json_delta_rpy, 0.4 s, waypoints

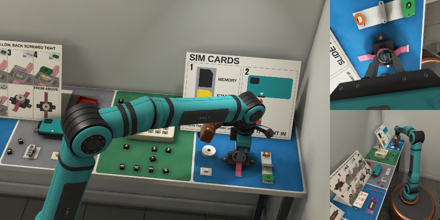R 653 -420 43, 0 0 -100, -91 -41 0, 36. Camera -457 -722 1312, 63 35 -69, 50 -87 2

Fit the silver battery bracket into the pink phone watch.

{"arm": {"position": {"x": 0.2, "y": 1.4, "z": -4.0}, "grip": 0.42}}
